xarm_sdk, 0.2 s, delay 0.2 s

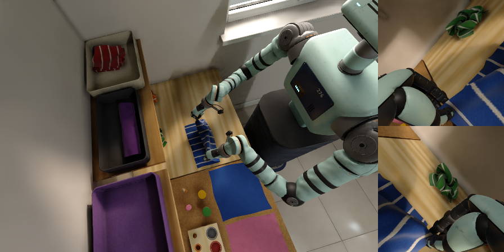R 486 -153 88, 7 1 -100, 99 8 7, 0, tips 13 31 105, 18 42 105, 3 42 106. L 477 83 87, 7 1 -100, -100 0 -7, 0, tips 14 -34 103, 18 -47 104, 3 -46 104. Base. Camera 569 264 955, -3 -40 -92, -97 22 -7
right.set_servo_cartesian([485.9, -153.0, 88.2, 175.9, 0.0, 94.7])
right.set_gripper_position(0)
right.move_thumb(12.7, 30.9, 105.3)
right.move_index(18.4, 42.1, 105.5)
right.move_middle(2.8, 41.9, 105.5)
left.set_servo_cartesian([476.7, 82.6, 86.9, -175.9, 0.5, -90.2])
left.set_gripper_position(0)
left.move_thumb(14.0, -34.2, 102.6)
left.move_index(18.0, -46.8, 104.3)
left.move_middle(3.1, -46.1, 104.1)
base.move(0.0, 0.0, 0.0)

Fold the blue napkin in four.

right.set_servo_cartesian([511.7, -152.4, 70.5, 172.4, -0.1, 94.2])
right.move_thumb(13.5, 43.7, 101.2)
right.move_index(17.1, 34.2, 102.3)
right.move_middle(3.4, 37.5, 103.2)
left.set_servo_cartesian([500.3, 84.3, 69.6, -172.3, 0.0, -89.2])
left.move_thumb(13.9, -38.7, 100.9)
left.move_index(17.4, -43.0, 103.5)
left.move_middle(3.2, -44.9, 103.6)
base.move(-0.2, -0.2, 0.0)
